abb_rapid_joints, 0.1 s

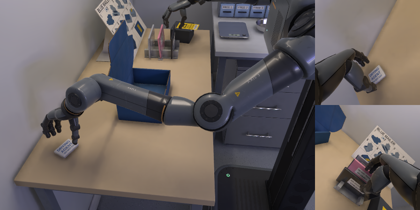R joints -22 63 16 126 56 -54 15, 491 -421 152, 14 2 -99, 98 12 14, 47, tips 17 15 123, 26 78 125, 6 79 125, -15 79 121. L joints 45 31 -26 61 38 -55 -8, 761 290 65, 10 19 -98, -92 39 -2, 69, tips 16 -4 123, 27 -89 125, 6 -89 125, -16 -89 121. Torso joints 678. Base. Camera 340 866 699, 15 -76 -63, -99 -17 -3
T_ROB_R: MoveAbsJ [-21.9,62.6,15.7,126.0,55.8,-54.2,14.6], vmax, fine, tool0;
T_ROB_R: g_MoveTo 46.6;
T_ROB_R: Set_thumb [17.0,15.4,123.5];
T_ROB_R: Set_index [26.4,78.1,124.6];
T_ROB_R: Set_middle [5.6,78.8,124.5];
T_ROB_R: Set_ring [-15.5,79.0,121.0];
T_ROB_L: MoveAbsJ [44.5,31.3,-26.4,61.0,37.6,-54.7,-7.7], vmax, fine, tool0;
T_ROB_L: g_MoveTo 68.7;
T_ROB_L: Set_thumb [16.4,-4.1,123.3];
T_ROB_L: Set_index [27.4,-89.2,124.7];
T_ROB_L: Set_middle [5.6,-89.4,124.6];
T_ROB_L: Set_ring [-16.3,-88.8,121.5];
Set_torso [677.9];
Set_base [0.0,0.0,0.0];

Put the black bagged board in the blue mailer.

T_ROB_R: MoveAbsJ [-21.9,62.3,15.0,125.7,55.2,-53.6,14.5], vmax, fine, tool0;
T_ROB_R: g_MoveTo 40.7;
T_ROB_R: Set_thumb [17.0,19.4,123.5];
T_ROB_R: Set_index [26.4,73.1,124.6];
T_ROB_R: Set_middle [5.6,73.8,124.5];
T_ROB_R: Set_ring [-15.5,74.0,121.0];
T_ROB_L: Set_thumb [16.5,-4.2,123.3];
T_ROB_L: Set_index [27.0,-89.2,124.7];
T_ROB_L: Set_middle [5.6,-89.6,124.6];
T_ROB_L: Set_ring [-16.1,-88.7,121.1];
